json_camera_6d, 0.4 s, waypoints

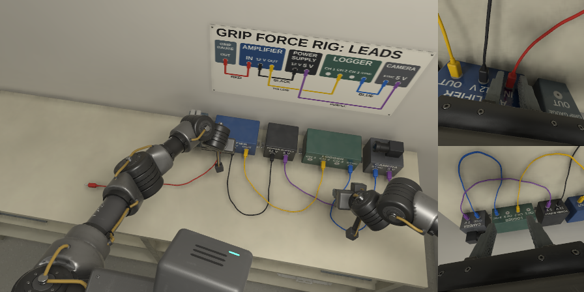R 371 138 1089, 4 -6 100, -100 -6 4, 55. L 4 12 1342, 6 19 98, -98 -15 9, 27. Base. Camera 1235, -1 -47 -88
{"right": {"position": [0.371, 0.138, 1.089], "rotation": [-0.059, 0.996, 0.064, -0.997, -0.062, 0.039], "gripper": 0.055}, "left": {"position": [0.004, 0.012, 1.342], "rotation": [-0.165, 0.971, -0.173, -0.984, -0.151, 0.089], "gripper": 0.027}, "base": [0.000, 0.000, 0.000]}

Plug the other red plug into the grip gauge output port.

{"right": {"position": [0.371, 0.139, 1.088], "rotation": [-0.059, 0.996, 0.064, -0.997, -0.062, 0.039], "gripper": 0.055}, "left": {"position": [0.003, 0.012, 1.340], "rotation": [-0.165, 0.971, -0.175, -0.984, -0.151, 0.089], "gripper": 0.027}, "base": [0.000, 0.000, 0.000]}
